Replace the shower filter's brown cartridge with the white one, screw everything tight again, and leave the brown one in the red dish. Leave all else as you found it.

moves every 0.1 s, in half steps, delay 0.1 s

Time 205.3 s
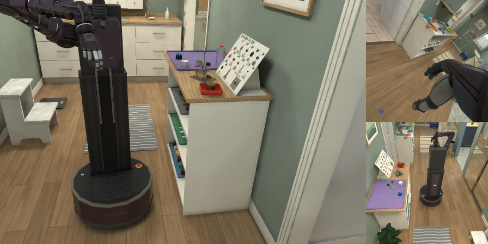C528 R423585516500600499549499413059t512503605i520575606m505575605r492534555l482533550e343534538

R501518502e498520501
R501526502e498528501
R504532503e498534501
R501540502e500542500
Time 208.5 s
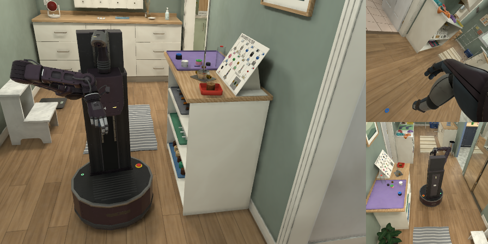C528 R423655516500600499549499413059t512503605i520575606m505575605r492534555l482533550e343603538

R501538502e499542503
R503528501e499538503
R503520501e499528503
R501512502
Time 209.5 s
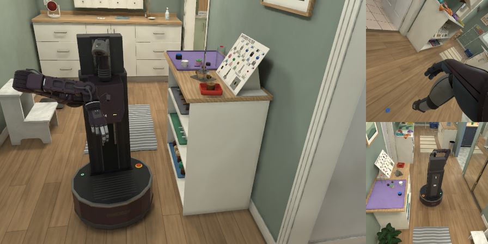C528 R423662516500600499549499413059t512503605i520575606m505575605r492534555l482533550e342611538

R503514501e500516500
R503524501e500526500
R501532502e500532500
R501540502e498540501
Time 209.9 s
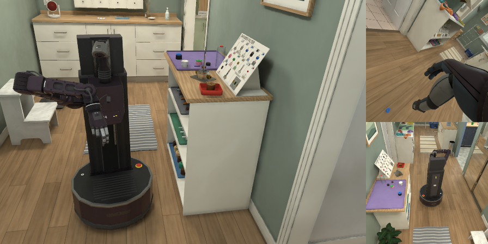C528 R423666516500600499549499413059t512503605i520575606m505575605r492534555l482533550e343616538

R501548502e500546500
R501554502e499550498
R501556502e500550496
R501548502e499546498
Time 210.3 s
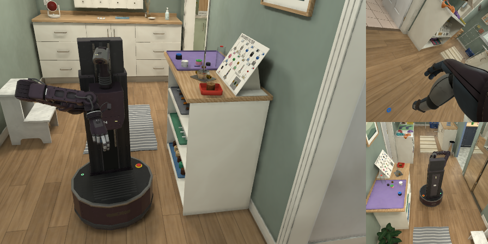C528 R423676516500600499549500413059t512503605i520575606m505575605r492534555l482533550e343625538

R503544501e500544500
R501542502e498546501
R501544502e498546501
R501546502e498546501
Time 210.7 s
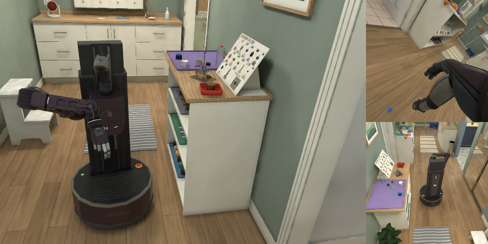C528 R423685516500600499549499413059t512503605i520575606m505575605r492534555l482533550e343634538

R503546501e500546500
R503546501e499548498
R500544500e497546499
R500544500e498544501
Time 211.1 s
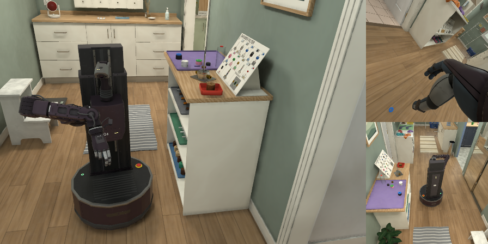C528 R423695516500600499549499413059t512503605i520575606m505575605r492534555l482533550e343644537

R501544502e498544501
R501544502e500546500
R501542502e498546501
R501544502e498546501
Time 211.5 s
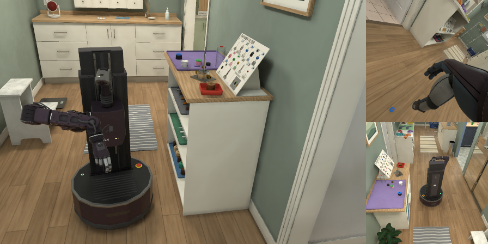C528 R423703516500600499549499413059t512503605i520575606m505575605r492534555l482533550e343652538

R501548502e500548500
R501550502e499548498
R501546502e500546500
R500542500e498544501
